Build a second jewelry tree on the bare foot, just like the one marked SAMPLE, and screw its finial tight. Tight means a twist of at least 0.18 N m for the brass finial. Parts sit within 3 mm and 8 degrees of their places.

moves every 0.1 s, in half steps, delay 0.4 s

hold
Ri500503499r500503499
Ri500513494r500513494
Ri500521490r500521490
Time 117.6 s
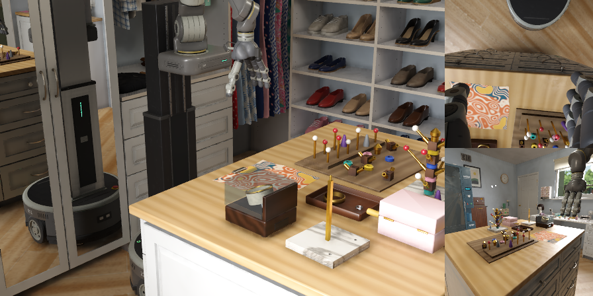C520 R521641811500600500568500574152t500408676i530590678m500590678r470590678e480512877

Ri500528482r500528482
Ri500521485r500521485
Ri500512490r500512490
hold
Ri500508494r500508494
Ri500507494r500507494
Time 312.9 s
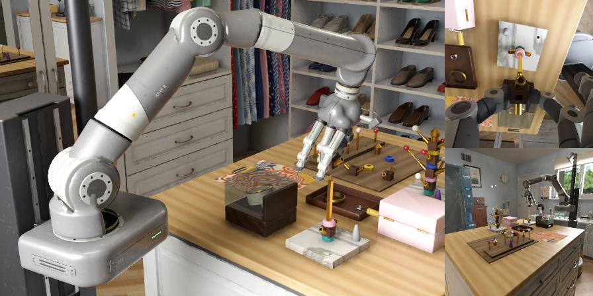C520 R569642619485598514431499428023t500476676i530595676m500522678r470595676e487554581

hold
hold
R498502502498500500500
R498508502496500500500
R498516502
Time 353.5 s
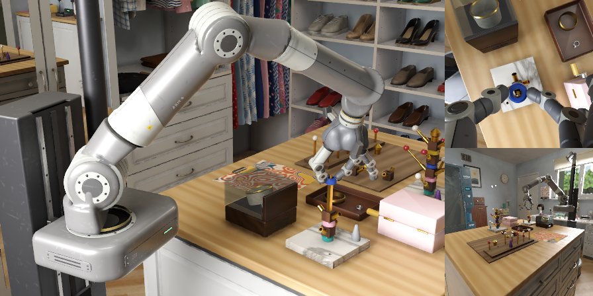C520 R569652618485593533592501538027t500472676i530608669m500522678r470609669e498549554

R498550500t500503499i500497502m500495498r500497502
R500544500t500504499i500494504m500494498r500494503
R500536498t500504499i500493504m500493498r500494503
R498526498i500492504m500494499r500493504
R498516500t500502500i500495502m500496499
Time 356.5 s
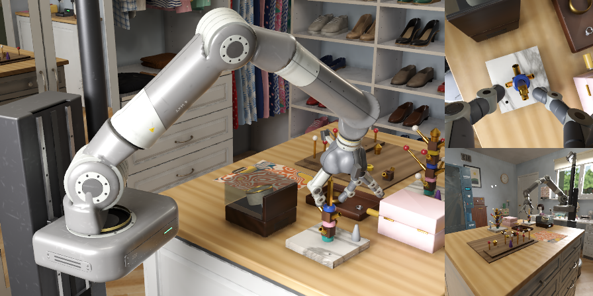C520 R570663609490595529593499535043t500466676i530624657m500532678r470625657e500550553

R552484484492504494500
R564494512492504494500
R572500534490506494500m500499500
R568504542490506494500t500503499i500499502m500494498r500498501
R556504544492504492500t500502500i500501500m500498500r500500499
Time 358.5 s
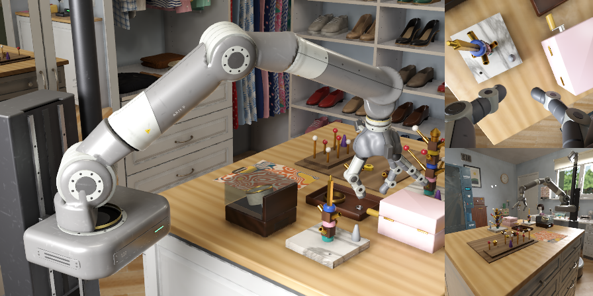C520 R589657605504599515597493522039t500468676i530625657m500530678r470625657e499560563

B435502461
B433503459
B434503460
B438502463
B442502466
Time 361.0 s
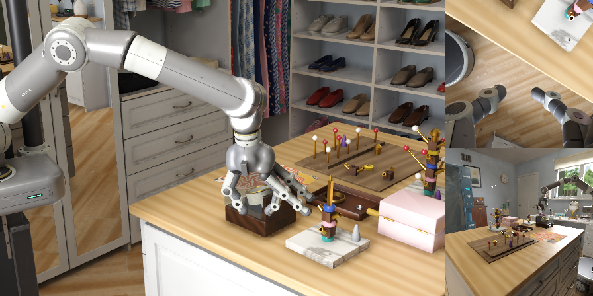C520 R514657581511599511595493470039t500468676i530625657m500530678r470625657e414560591

B441503441
R500498502 B439504438
B436504435
B434504434
R500500502 B432505431
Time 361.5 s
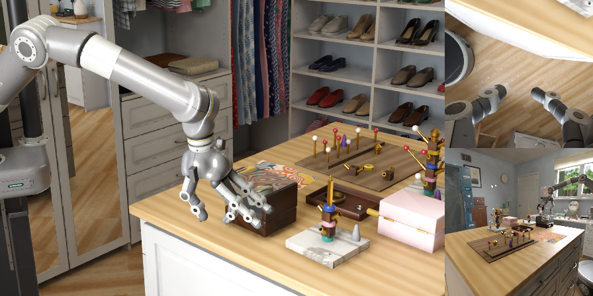C520 R488657573513599509587493451039t500468676i530625657m500530678r470625657e392560604

B430505429
B429505430
B428505428
B427506427
B427506426
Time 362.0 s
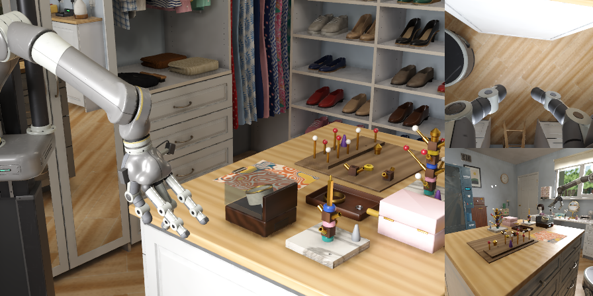C520 R449657570515599505569493428039t500468676i530625657m500530678r470625657e368560625

B427506427
B426506428
B427505429
B428505430
R500500498 B429505430
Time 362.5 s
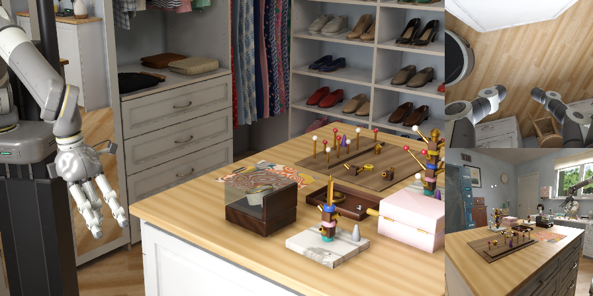C520 R415657577516599500548493412039t500468676i530625657m500530678r470625657e350560654

B430505432
B432505434
B434504436
B436504439
B439504440
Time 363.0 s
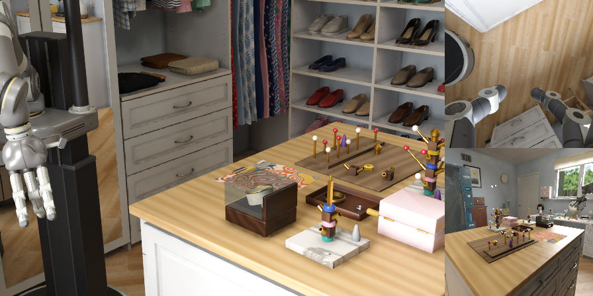C520 R382657595515599496521493403039t500468676i530625657m500530678r470625657e341560687

R500500500 B441504443
B444503447
B447503450
R502500500 B450502453
B454502457
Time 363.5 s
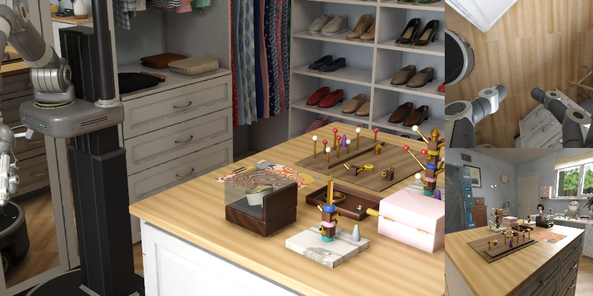C520 R357657618514599492496493400039t500468676i530625657m500530678r470625657e342560717

B458502460
B461501464
R500500500 B465501469
R504500498 B470501471
B474501476
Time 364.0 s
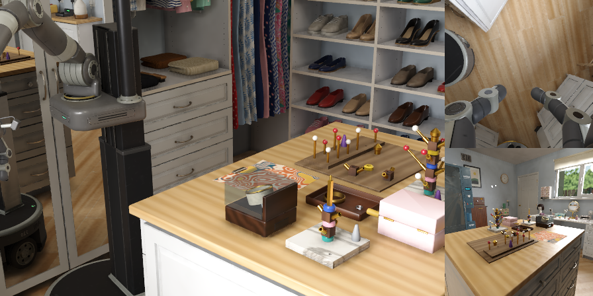C520 R343657639512599490477493403039t500468676i530625657m500530678r470625657e347560740

B478500482
B482500486
R504500500 B487500488
R500500500 B492500491
hold
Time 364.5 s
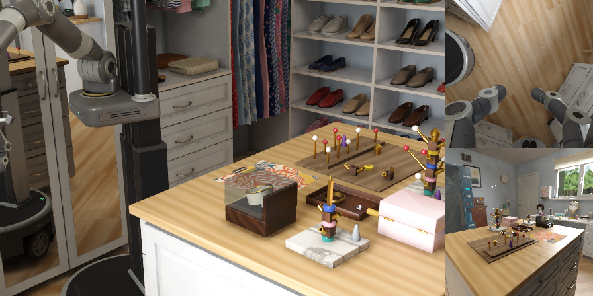C520 R338657652511599488466493406039t500468676i530625657m500530678r470625657e353560752

B496500500
B490500507
B481500516
B472499527
R506498500 B464499537
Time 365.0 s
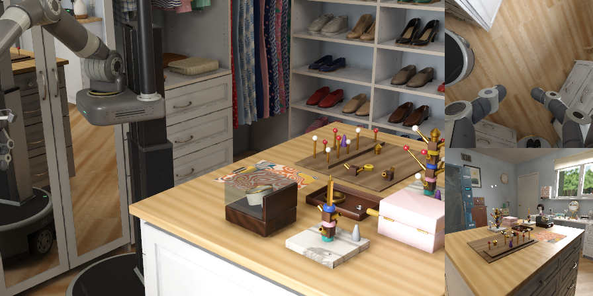C520 R339657655510599488464493407039t500468676i530625657m500530678r470625657e356560755

B457498543
B450498548
B444497553
R502498502 B439496558
B435496560
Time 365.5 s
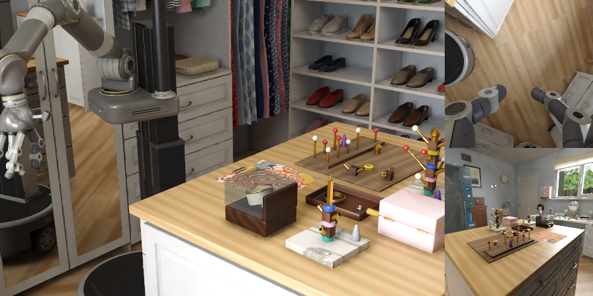C520 R377657658512599490476493403039t500468676i530625657m500530678r470625657e378560758

B433496560
B432495563
B431495563
B431495560
B434496557
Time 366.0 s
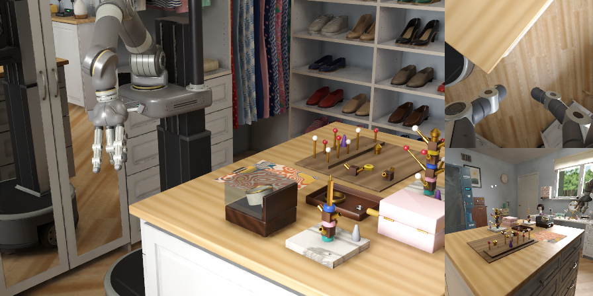C520 R438657672513599492495493400039t500468676i530625657m500530678r470625657e423560772

B438496554
B441496551
B446497547
B453497540
B460498535
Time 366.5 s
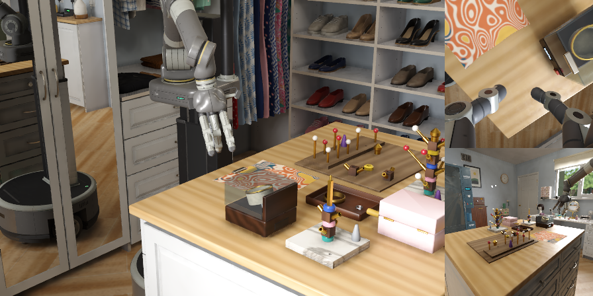C520 R505657704515599495518493402039t500468676i530625657m500530678r470625657e467560798

R496502498 B467498527
B475498520
R498500500 B484499512
R494500496 B493499505
hold
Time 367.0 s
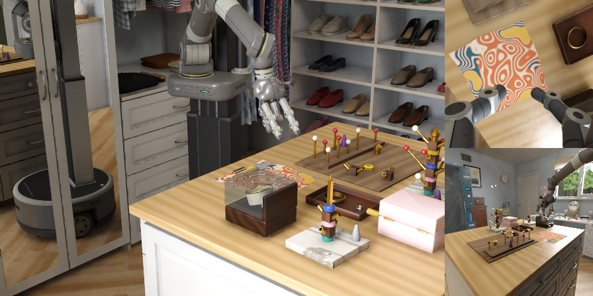C520 R545657734515599498533493406039t500468676i530625657m500530678r470625657e493560820

hold
hold
hold
R498500500
hold
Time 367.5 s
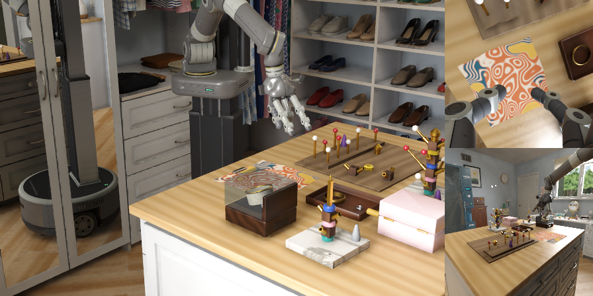C520 R549657739516599498535493407039t500468676i530625657m500530678r470625657e496560825

hold
hold
B501500502
B505500510
B511500523
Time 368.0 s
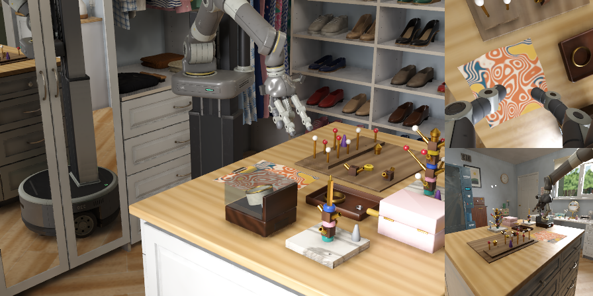C520 R550657739516599498536493407039t500468676i530625657m500530678r470625657e496560825

R502500500 B518501538
B523501552
R504500500 B528502562
R502500500 B532502571
B535503577
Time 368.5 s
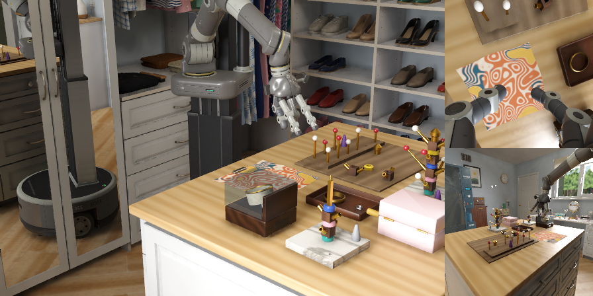C520 R561657740516599499542493410039t500468676i530625657m500530678r470625657e499560821

R500502500 B536503580
B536503578
B535503575
B533503570
B529503562
